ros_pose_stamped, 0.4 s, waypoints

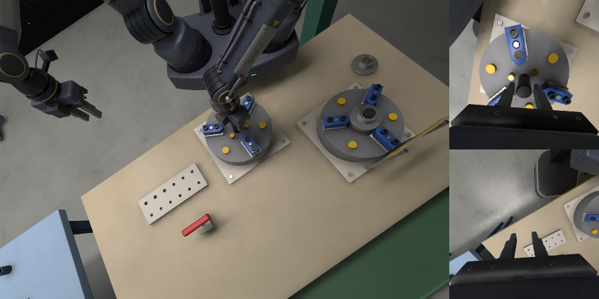R 300 -419 292, 0 1 -100, 1 100 1, 32. L 342 -24 131, -1 0 -100, 76 65 0, 40. Base. Camera 638 22 763, -31 -14 -94, 13 97 -19
right_pose: {position: {x: 0.3003, y: -0.4191, z: 0.2922}, orientation: {x: 0.005, y: 1.000, z: 0.004, w: 0.000}}
right_gripper: {position: 0.0315}
left_pose: {position: {x: 0.3421, y: -0.0244, z: 0.1312}, orientation: {x: -0.421, y: -0.907, z: -0.001, w: 0.004}}
left_gripper: {position: 0.0398}
base: {forward: 0.0000, left: 0.0000, turn_left: 0.000}

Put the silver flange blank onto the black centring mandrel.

right_pose: {position: {x: 0.3004, y: -0.4191, z: 0.2920}, orientation: {x: 0.005, y: 1.000, z: 0.004, w: 0.000}}
left_pose: {position: {x: 0.3430, y: -0.0232, z: 0.1512}, orientation: {x: -0.421, y: -0.907, z: 0.000, w: 0.004}}
left_gripper: {position: 0.0405}
base: {forward: 0.0000, left: 0.0001, turn_left: 0.000}
